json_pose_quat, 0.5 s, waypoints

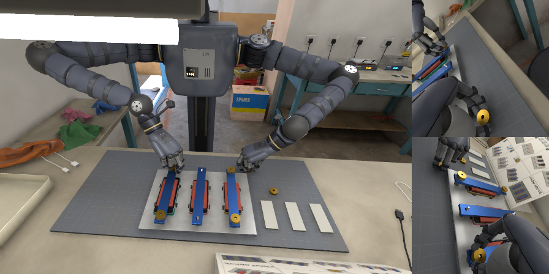R 436 -63 63, 0 1 -100, 61 80 1, 18, tips 10 30 124, 24 55 124, 8 70 128, -10 40 63, -21 39 57. L 393 205 24, 0 -1 -100, 0 100 -1, 18, tips 14 -29 124, 24 -61 126, 6 -62 125, -10 -42 56, -22 -42 51. Base. Camera 899 57 533, -80 -2 -60, -4 100 2
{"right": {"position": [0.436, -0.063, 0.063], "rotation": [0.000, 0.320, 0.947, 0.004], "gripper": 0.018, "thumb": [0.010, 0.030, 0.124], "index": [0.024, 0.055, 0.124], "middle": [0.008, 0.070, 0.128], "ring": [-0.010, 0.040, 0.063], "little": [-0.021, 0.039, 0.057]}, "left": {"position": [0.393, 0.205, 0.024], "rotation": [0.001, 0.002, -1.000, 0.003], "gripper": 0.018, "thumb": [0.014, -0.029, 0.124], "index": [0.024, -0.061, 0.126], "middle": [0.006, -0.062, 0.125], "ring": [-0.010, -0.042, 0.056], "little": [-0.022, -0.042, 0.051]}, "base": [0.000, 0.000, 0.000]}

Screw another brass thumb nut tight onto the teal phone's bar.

{"right": {"position": [0.440, -0.067, 0.063], "rotation": [0.001, 0.504, 0.864, -0.001], "gripper": 0.000, "thumb": [0.024, 0.067, 0.106], "index": [0.021, 0.043, 0.118], "middle": [0.005, 0.040, 0.113], "ring": [-0.010, 0.040, 0.059], "little": [-0.021, 0.040, 0.053]}, "left": {"position": [0.393, 0.204, 0.024], "gripper": 0.003, "thumb": [0.017, -0.045, 0.120], "index": [0.022, -0.052, 0.123], "middle": [0.006, -0.055, 0.122], "little": [-0.022, -0.041, 0.052]}}
